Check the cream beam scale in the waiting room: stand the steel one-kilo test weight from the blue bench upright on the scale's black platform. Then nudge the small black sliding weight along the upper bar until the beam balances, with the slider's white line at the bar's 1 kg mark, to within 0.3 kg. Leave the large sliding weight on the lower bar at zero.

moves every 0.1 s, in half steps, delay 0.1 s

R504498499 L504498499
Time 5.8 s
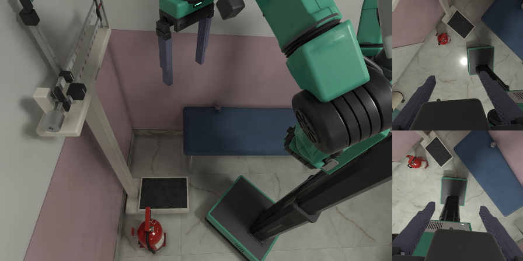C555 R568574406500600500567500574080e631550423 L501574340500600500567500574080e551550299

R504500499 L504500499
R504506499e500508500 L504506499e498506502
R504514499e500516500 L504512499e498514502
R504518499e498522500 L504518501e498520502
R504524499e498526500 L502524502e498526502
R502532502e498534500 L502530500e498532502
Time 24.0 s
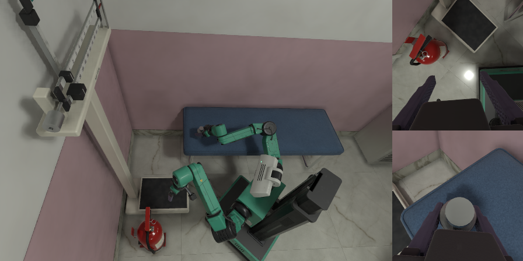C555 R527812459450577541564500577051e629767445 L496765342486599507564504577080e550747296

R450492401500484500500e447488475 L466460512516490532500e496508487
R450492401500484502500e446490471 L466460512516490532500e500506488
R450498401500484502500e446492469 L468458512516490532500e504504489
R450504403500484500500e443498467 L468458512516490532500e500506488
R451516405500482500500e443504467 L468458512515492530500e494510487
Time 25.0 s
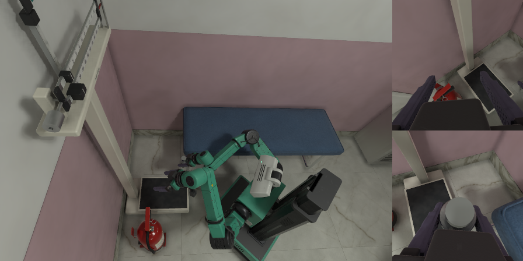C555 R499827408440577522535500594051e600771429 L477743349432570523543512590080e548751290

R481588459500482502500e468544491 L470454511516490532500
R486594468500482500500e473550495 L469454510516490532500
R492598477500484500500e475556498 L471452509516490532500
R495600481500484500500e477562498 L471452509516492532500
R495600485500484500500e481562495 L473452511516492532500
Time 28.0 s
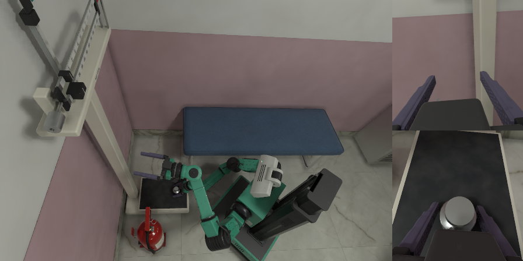C555 R491908391436576499499500600080e593830413 L456713355401500516516500599080e545753290

hold
R506492499
R516480499
R531460501
R545438500
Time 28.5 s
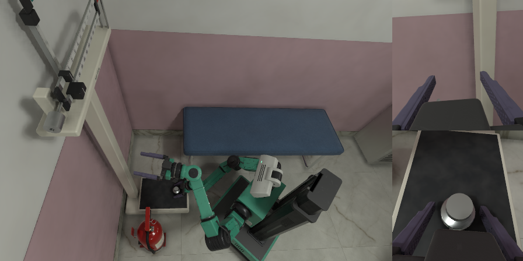C555 R495904391435576499499500600080e595828420 L456713355401500516516500599080e545753290

R547424500
R541420501e518454556
R499500504500502500500
hold
hold
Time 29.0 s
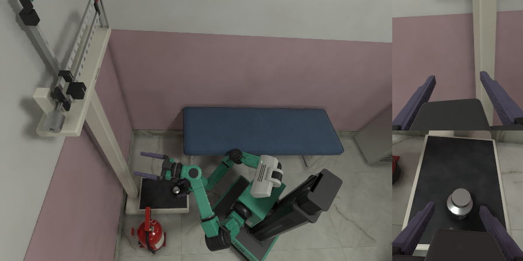C555 R499896389435576499499501600080e597825426 L456713355401500517517500599080e545752290

hold
L502498502
R500498500
R500494502 L502494502
R500486502e500488502 L502486500e500490500
R501476504e500476500 L502476502e500478498
R500500500500500500500 L502498500
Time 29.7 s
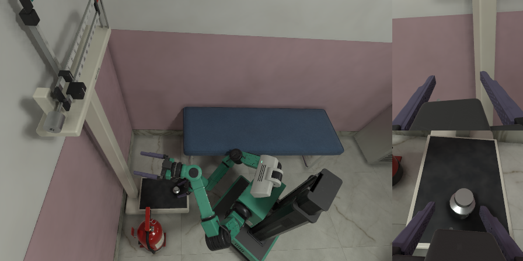C555 R500896388435576498498502600080e597824426 L456713355401500516516500599080e545752290

hold
hold
R502498500
L502498500
R498498502
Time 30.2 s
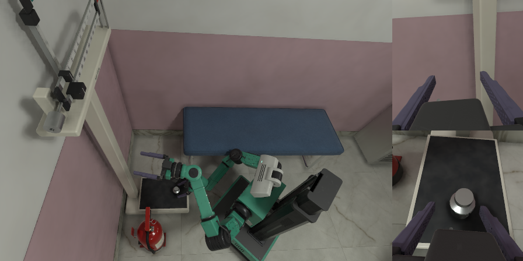C555 R500896388436576498498502600080e597824426 L456712355401500516516500599080e545752290

R488490502 L503498504
R475480498
R465468496
R460458493
R463450484
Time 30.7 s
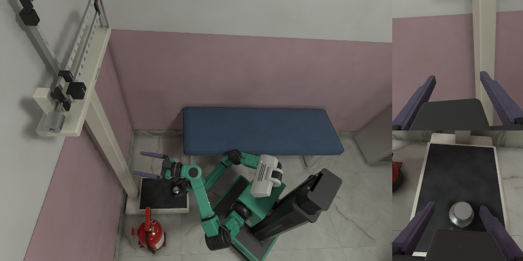C555 R492890388436576498498502600080e593821423 L456712356401500516516500599080e545752290

R469444473
R478440457
R488442443e477472474
R497456446
R501470457
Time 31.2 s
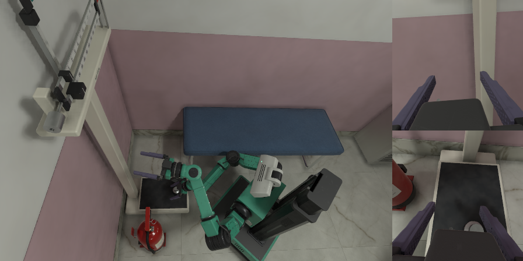C555 R487877377436576498498502600080e588815417 L456712356401500516516500599080e545752290

R502484475
R501494492
hold
hold
hold
R502494500 L504492499
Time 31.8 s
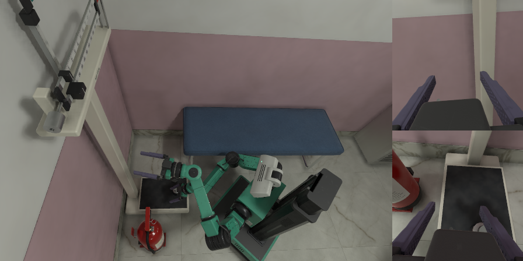C555 R487874372436576498498502600080e586814415 L456712356401500516516500599080e545752291

R502486500e500486500 L504484499e500488500
R500474502e500474498 L502476500e498476498
R500466500e500466498 L502466500e498468498
R502460500e500462500 L502458500e500462502
R502450500e500458502 L504450499e501458506
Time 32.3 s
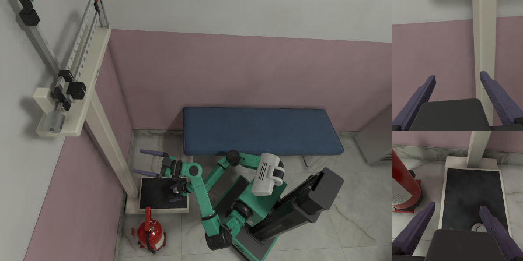C555 R487868372436576498498502600080e586808415 L456706355401500516516500599080e545747291

R500448500e500458502 L504448501e501458506
R500454500e500460500 L502454502e500460502
R502460500e500462498 L502460500e498460500
R502460500e500460498 L502460500e498460498
R502458500e500458498 L502456500e498460500
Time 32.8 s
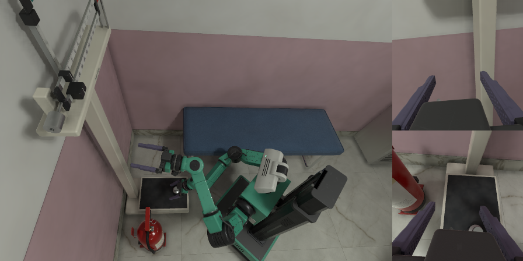C555 R487856372436576498498502600080e586797415 L456694356401500516516500599080e545736291

R500456500e500458500 L504456499e500460502
R500458500e500462500 L504458499e500462500
R502460500e500464498 L502460500e498462500
R502458502e500462500 L502458502e498460500
R502460502e500460498 L502460502e498460500
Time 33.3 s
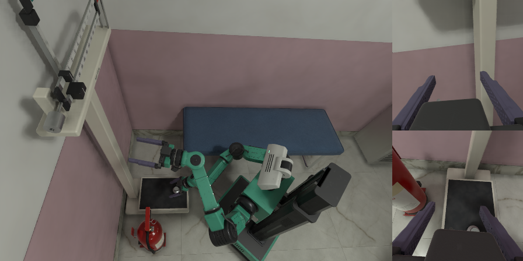C555 R487844372436576498498502600080e586786415 L456683355401500516516500599080e545725291

R502458500e500460498 L504458499e500460500
R500460500e500462498 L504460499e500462500
R500458500e500462498 L504458499e498462500
R502458500e500460498 L502458500e498460500
R502456500e500458500 L502456500e500458502
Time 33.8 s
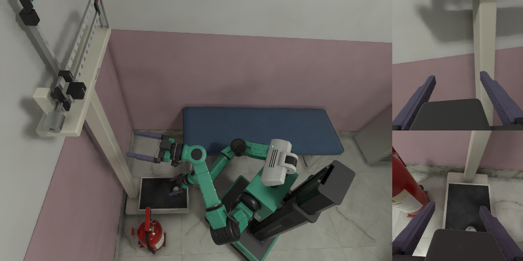C555 R487833373436576498498502600080e586775415 L456672355401500516516500599080e545714291

R502458500e500460500 L504456501e500460502
R502462500e500464498 L504460501e498462500
R502460500e500462498 L502460500e498462500
R500458500e500462498 L502460500e498462500
R500460500e500462498 L504458499e498462500
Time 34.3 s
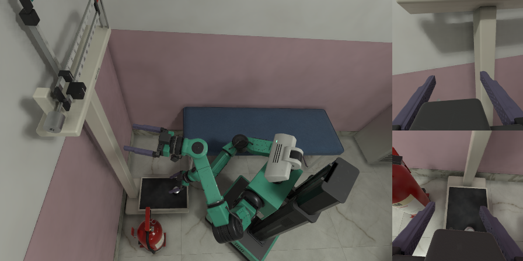C555 R487822372436576498498502600080e586764415 L456661355401500516516500599080e545702291

R502464500e500464498 L504462499e498462498
R502470502e499466496 L504472499e497466494
R502480502e500478498 L502482500e497478496
Re500492498 L502490500e498490500
hold
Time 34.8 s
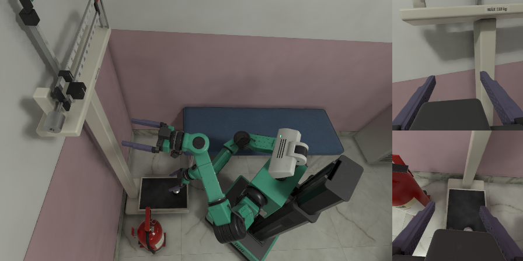C555 R487815372436576498498502600080e586754415 L456653355401500516516500599080e545693290

L504496501
hold
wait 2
R502492500 L502492500
R502484500e500486498 L502484500e498488502
R502476500e500476498 L504474501e498476500
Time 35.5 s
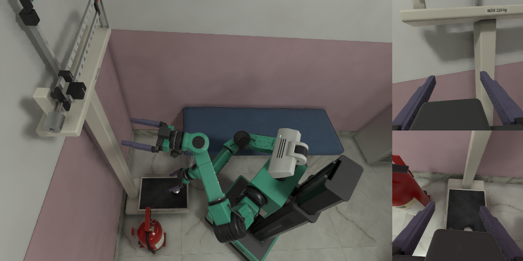C555 R487814373436576498498502600080e586754415 L456653355401500516516500599080e545693291

R502466500e499468496 L506466501e500466498
R502458500e500462498 L504458499e500460500
R502450500e500456500 L502450500e501456504
R502446500e498454500 L502446500e501454506
R502448500e500456500 L504448501e501456504
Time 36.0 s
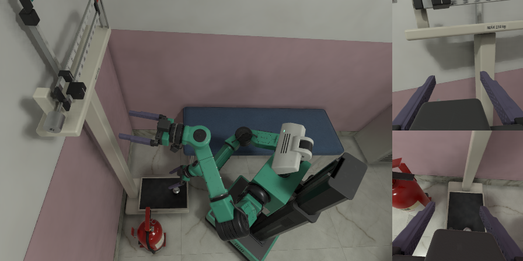C555 R487802372436576498498502600080e586742415 L456640355401500516516500599080e545681291

R502454502e500458498 L504454501e498458502
R502458502e500458498 L504458499e498460500
R500458500e500458498 L504458499e498460500
R502456500e500460498 L504456499e498460502
R502458500e500460498 L504458499e498460502
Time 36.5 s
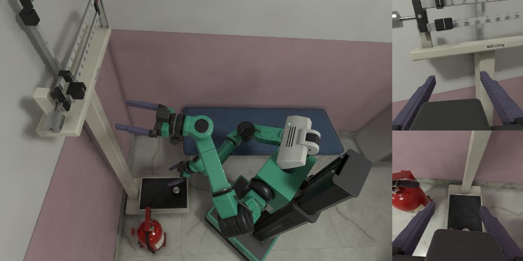C555 R487791372436576498498502600080e586732415 L456629356401500516516500599080e545671291

R502460500e500462498 L504460499e498462500
R502458500e500462498 L502458500e498460502
R502460500e500462498 L502458502e498460502
R502458502e500460498 L504458501e498460502
R502460500e500460498 L504458499e500460500
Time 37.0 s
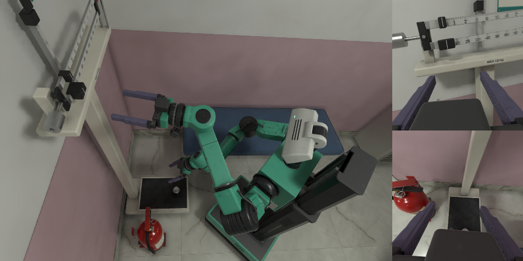C555 R487780372436576498498502600080e586721415 L456618356401500516516500599080e545660291

R502458500e500460498 L504458499e500460500
R502458500e500462498 L504458499e498460500
R502456502e500460500 L504456499e498460500
R502456502e500458500 L504456501e498460502
R502458500e500460498 L504458501e498460502
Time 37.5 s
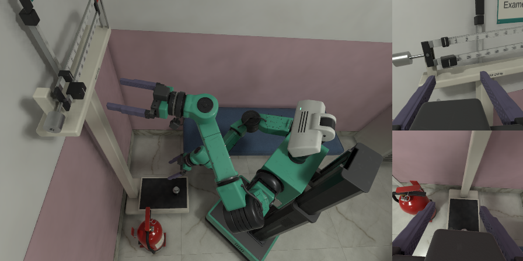C555 R487769373436576498498502600080e586710415 L456607355401500516516500599080e545649291

R502458500e500462498 L504458499e498460500
R502458500e500460498 L504458499e498460500
R502462500e500462498 L504460499e498460500
R502468500e499464496 L504466501e497464496
R504476499e499472496 L504476501e497472494
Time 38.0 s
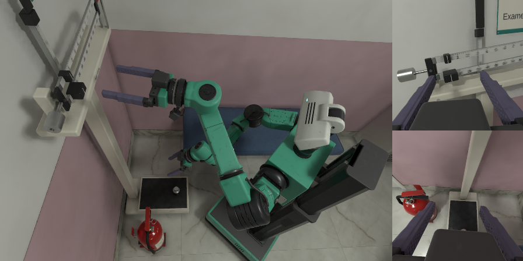C555 R487758373436576498498502600080e586699415 L456596355401500516516500599080e545638291

R504484499 L504486499e498484498
hold
hold
hold
hold
